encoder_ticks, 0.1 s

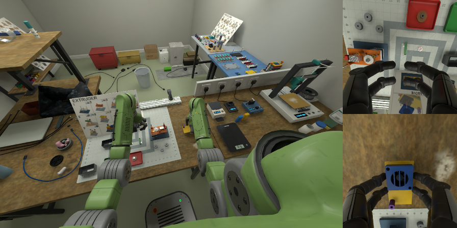R joints 14 -2 46 58 135 127 -55, 514 -301 43, 0 0 -100, -100 7 0, 54, tips 18 -35 146, 18 35 146, -18 35 146, -18 -35 146. L joints -15 12 43 57 123 146 47, 560 63 135, 1 -3 -100, 1 100 -3, 16, tips 18 15 131, 18 -16 131, -18 -15 130, -18 16 131. Torso joints 846. Base. Camera 107 -22 787, 60 -18 -78, -29 -96 0
2202,2025,2574,2704,3585,3494,1427,54,18,-35,146,18,35,146,-18,35,146,-18,-35,146,1876,2188,2542,2698,3450,3703,2580,16,18,15,131,18,-16,131,-18,-15,130,-18,16,131,846,0,0,2048

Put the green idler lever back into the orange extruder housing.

2202,2026,2573,2704,3585,3493,1427,39,18,-28,145,18,25,144,-18,25,144,-18,-24,144,1893,2175,2531,2702,3449,3688,2568,15,18,16,131,18,-16,131,-18,-15,131,-18,16,131,846,0,0,2048
